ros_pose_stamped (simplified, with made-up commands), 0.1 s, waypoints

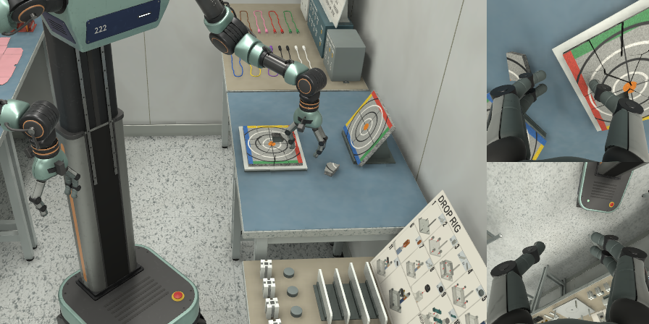R 236 -320 165, 0 2 -100, -19 98 2, 70, tips 0 -44 146, 12 43 147, -12 43 147. L 417 437 54, 2 0 -100, -95 -32 -2, 65, tips 0 42 146, 12 -41 147, -12 -41 147. Base. Camera 1314 -834 1111, -54 60 -59, 72 69 4
right_pose: {position: {x: 0.2358, y: -0.3204, z: 0.1645}, orientation: {x: -0.095, y: 0.995, z: 0.011, w: 0.001}}
right_gripper: {position: 0.0702}
right_thumb: {thumb_x: 0.0000, thumb_y: -0.0445, thumb_z: 0.1457}
right_index: {index_x: 0.0115, index_y: 0.0428, index_z: 0.1467}
right_middle: {middle_x: -0.0115, middle_y: 0.0428, middle_z: 0.1467}
left_pose: {position: {x: 0.4167, y: 0.4367, z: 0.0541}, orientation: {x: -0.813, y: 0.582, z: -0.006, w: 0.006}}
left_gripper: {position: 0.0651}
left_thumb: {thumb_x: 0.0000, thumb_y: 0.0415, thumb_z: 0.1457}
left_index: {index_x: 0.0115, index_y: -0.0406, index_z: 0.1467}
left_middle: {middle_x: -0.0115, middle_y: -0.0407, middle_z: 0.1468}
base: {forward: 0.0000, left: 0.0000, turn_left: 0.000}

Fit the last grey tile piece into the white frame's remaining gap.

right_pose: {position: {x: 0.2357, y: -0.3203, z: 0.1644}, orientation: {x: -0.095, y: 0.995, z: 0.010, w: 0.001}}
right_gripper: {position: 0.0714}
right_thumb: {thumb_x: 0.0000, thumb_y: -0.0443, thumb_z: 0.1457}
right_index: {index_x: 0.0115, index_y: 0.0432, index_z: 0.1467}
right_middle: {middle_x: -0.0115, middle_y: 0.0432, middle_z: 0.1467}
left_pose: {position: {x: 0.4594, y: 0.4500, z: 0.0541}, orientation: {x: -0.956, y: 0.294, z: -0.003, w: 0.006}}
left_gripper: {position: 0.0654}
left_thumb: {thumb_x: 0.0000, thumb_y: 0.0418, thumb_z: 0.1457}
left_index: {index_x: 0.0115, index_y: -0.0409, index_z: 0.1467}
left_middle: {middle_x: -0.0115, middle_y: -0.0410, middle_z: 0.1468}
base: {forward: -0.0004, left: 0.0005, turn_left: 0.000}
